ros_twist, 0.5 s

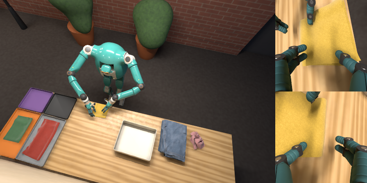R 600 -23 838, 38 48 -79, 85 16 50, 66, tips 0 -42 145, 12 41 147, -12 41 146. L 524 80 838, 38 -48 -79, -85 15 -50, 66, tips 0 42 146, 12 -41 146, -12 -41 146. Base. Camera 1102 514 2483, -48 -6 -87, -23 97 5

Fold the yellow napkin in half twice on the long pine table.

right_twist: {linear: {x: -0.002, y: -0.001, z: 0.026}, angular: {x: 0.00, y: -0.01, z: -0.02}}
right_gripper: {position: 0.066}
right_thumb: {thumb_x: 0.000, thumb_y: 0.000, thumb_z: 0.000}
right_index: {index_x: 0.000, index_y: 0.000, index_z: 0.000}
right_middle: {middle_x: 0.000, middle_y: 0.000, middle_z: 0.000}
left_twist: {linear: {x: -0.002, y: 0.000, z: 0.028}, angular: {x: 0.00, y: -0.01, z: 0.02}}
left_gripper: {position: 0.067}
left_thumb: {thumb_x: 0.000, thumb_y: 0.000, thumb_z: 0.000}
left_index: {index_x: 0.000, index_y: 0.000, index_z: 0.000}
left_middle: {middle_x: 0.000, middle_y: 0.000, middle_z: 0.000}
cmd_vel: {linear: {x: 0.000, y: 0.000}, angular: {z: 0.000}}
